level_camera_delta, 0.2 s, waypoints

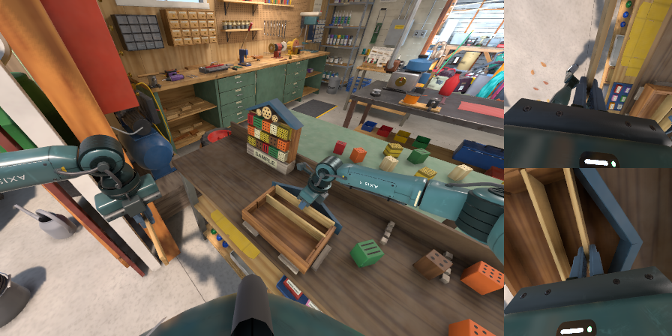R 193 535 423, -16 98 14, 71 1 70, 7. L -271 397 262, 0 100 1, 77 -1 64, 7. Base. Head 0 40. Camera 587, 0 64 77, 100 0 0

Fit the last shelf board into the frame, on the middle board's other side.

R500509500500500500493 L521502504502499501493 B500500500
